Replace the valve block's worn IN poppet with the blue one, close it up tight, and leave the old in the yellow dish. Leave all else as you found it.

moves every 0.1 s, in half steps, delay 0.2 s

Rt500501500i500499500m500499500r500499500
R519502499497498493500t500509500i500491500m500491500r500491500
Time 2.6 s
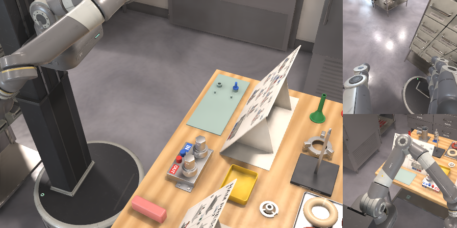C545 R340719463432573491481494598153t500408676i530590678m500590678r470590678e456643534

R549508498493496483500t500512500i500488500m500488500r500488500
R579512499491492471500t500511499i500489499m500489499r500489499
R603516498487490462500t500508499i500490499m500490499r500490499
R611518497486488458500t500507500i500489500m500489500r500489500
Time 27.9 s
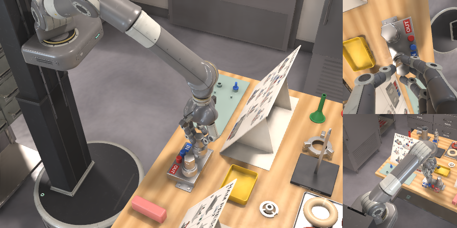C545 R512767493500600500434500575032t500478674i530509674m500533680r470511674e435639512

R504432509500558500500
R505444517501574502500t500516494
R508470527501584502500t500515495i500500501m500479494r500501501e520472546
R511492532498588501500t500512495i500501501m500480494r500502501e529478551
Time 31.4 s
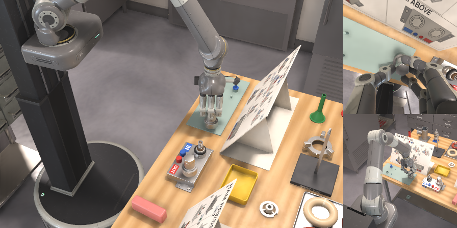C545 R524780538499600491490491401033t500477676i530511675m500533679r470514676e465638576

Rt500463508i500568506m500526505r500567504
Rt500445505i500594490m500550501r500595487
Rt500443499i500588476m500553496
Rt500458493i500548480r500551476
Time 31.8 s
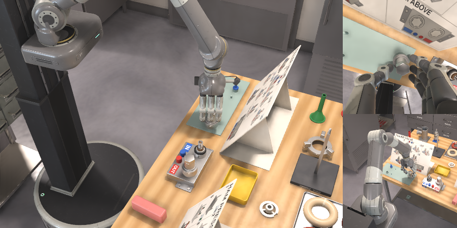C545 R524780538499600491490491401060t500462682i530550686m500544683r470553685e465638576

Rt500475492i500518489m500516495
R500500500i500511491r500510492
Rt500495498r500505495
R500488500500504500500t500503499m500492500r500504496
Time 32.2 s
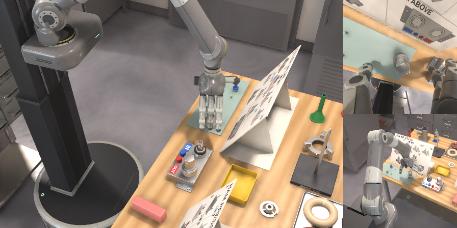C545 R524780538499600491490491401153t500413678i530616664m500589678r470620661e465638576

R500464500500510500500t500510499m500488500
R496442491497520497500t500511499m500488500
R489434472490534491500t500510499m500489499
R481444452484544487500t500508500m500489500
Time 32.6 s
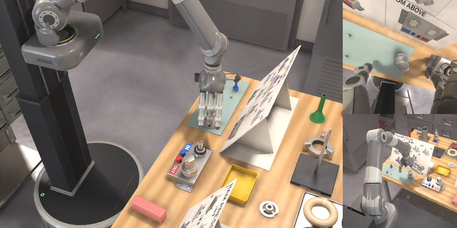C545 R524775538499600491484490402140t500417676i530624657m500580678r470620661e464636577

R474464429476550482500t500506500m500488500
R472478412471554477500t500506500m500488500
R470484409472556472500t500507500m500488500
R468486409472554468500t500508500m500488500
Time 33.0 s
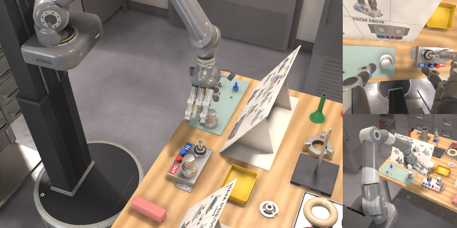C545 R519764525506597476449482416118t500426676i530624657m500567678r470620661e459629584

R468486407471552466500t500508500m500488500
R470496415474548467500t500509500m500488500
R476518428479538470500t500509500m500488500
R484532448484526476500t500509500m500488500
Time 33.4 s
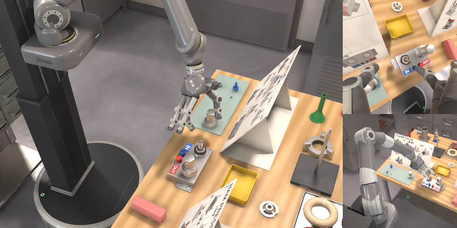C545 R513761504515588454416487447096t500434676i530624657m500553678r470620661e460632592

R492534473491512488500t500510500m500488500
R498530494t500510500m500488500
R498520501t500510500m500488500
R500510500t500511500m500489500
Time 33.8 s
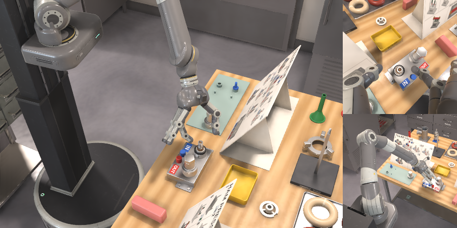C545 R511767494518581445407496463072t500443676i530624657m500539678r470620661e464639592

Rt500511500m500495500
Rt500512500m500496500
Rt500512500
Rt500513500
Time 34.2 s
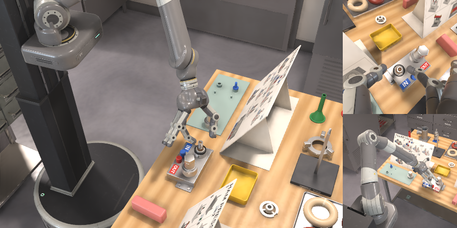C545 R511769494518581444407495463050t500455676i530624657m500528678r470620661e465641592

Rt500502499m500497499
Rt500509497i500496503m500485495r500502498
Rt500506499i500501500m500501500r500505496
Rt500510498i500498502m500490497r500503497
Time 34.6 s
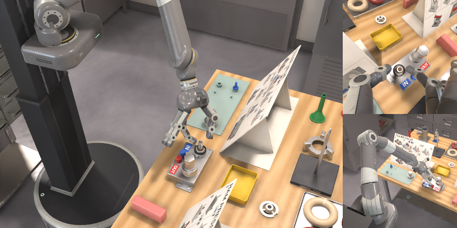C545 R511769494518581444407495462037t500465676i530624657m500525678r470620661e465641592

R499506498t500503501i500503498m500507503r500505495
R497518499t500498501i500501499m500503501r500504496
R497526499t500500501m500506502
R497526499m500503501
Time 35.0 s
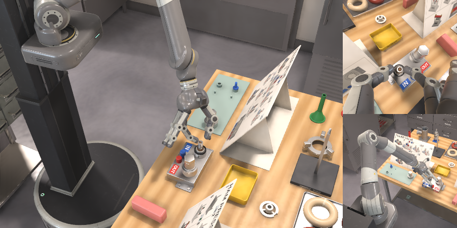C545 R511770494518581444407495463025t500473675i530624657m500520677r470620662e466641591

R497518499t500504500m500496500
Rt500504500m500496500
R500502500t500504500m500495500
Rt500504500m500496500
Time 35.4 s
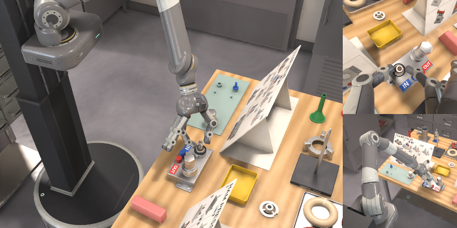C545 R510775494518581444407495463026t500473675i530624657m500523678r470620661e468644590

Rt500504500m500496500
Rt500504500m500495500
Rt500504500m500496500
Rt500499500m500499500
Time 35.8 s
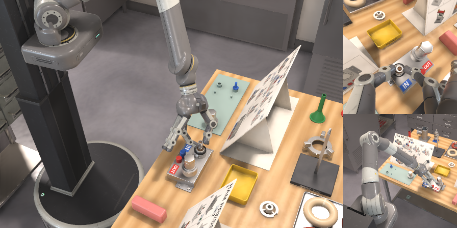C545 R510775494518581444407495462017t500477675i530624657m500518678r470620661e468644589

Rt500503499i500498502m500494497r500503497
Rt500507497i500494505m500487494r500499500
Rt500511496i500493506m500483493r500496504
R500488500i500492506m500485494r500494504
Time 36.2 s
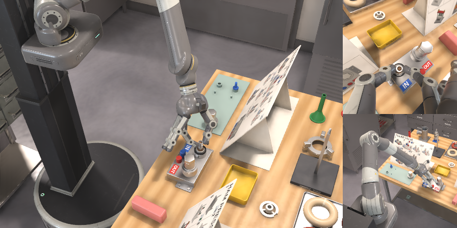C545 R510775494518581444407495462015t500478676i530624658m500516678r470619662e468644589

R500462500498498501500t500511496i500492506r500495504
R501442504499494503500i500492506r500493505
R502432510500494504500i500492505m500485494r500492505
R507444529500492504500i500492505r500495503
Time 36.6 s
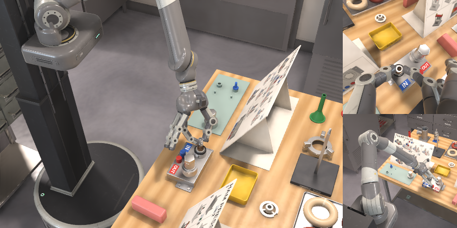C545 R510770494519581444408495461012t500479675i530614665m500515677r470612667e466642591

R517472564501488502500i500492505r500497502
R523496590501486502500i500492505r500496502
R525512600500486500500i500492505
R525520602500488500500i500492504r500497501
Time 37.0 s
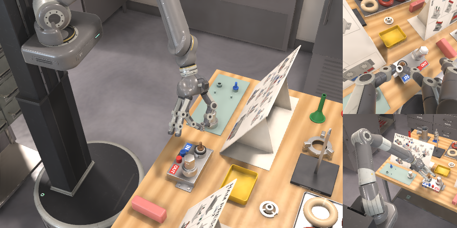C545 R513760505522581446412493454012t500479675i530605671m500515677r470606671e460634598

R525520600502488499500r500497501
R527520601502486499500r500496502
R525520600502486499500i500497501r500495502
R525520600502486499500r500495502
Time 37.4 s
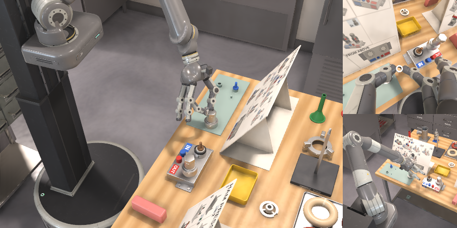C545 R518764528527582449417494445012t500479675i530597675m500515677r470601673e455636613

R525520602500486500500
R525520600499486498500
R527520601501486497500e474520553
R525520600501486497500e474522549
